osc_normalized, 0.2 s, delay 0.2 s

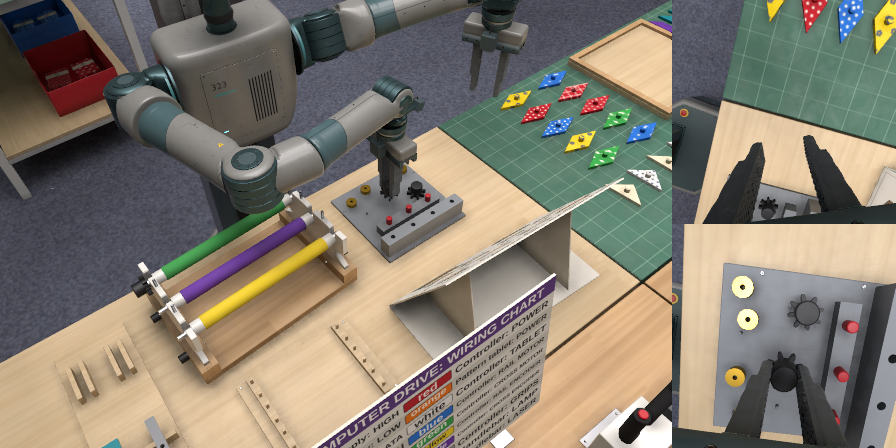R 429 213 913, 0 0 -100, 100 8 0, 28. L 397 499 1060, 0 0 -100, 87 50 0, 45. Base. Camera 1224 -318 1902, -58 28 -76, 49 87 -6

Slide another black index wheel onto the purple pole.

[0.001, -0.042, 0.243, 0.000, 0.000, 0.000, 0.99, -0.001, -0.002, 0.001, 0.000, 0.000, 0.000, 0.29, 0.000, 0.000, 0.000]
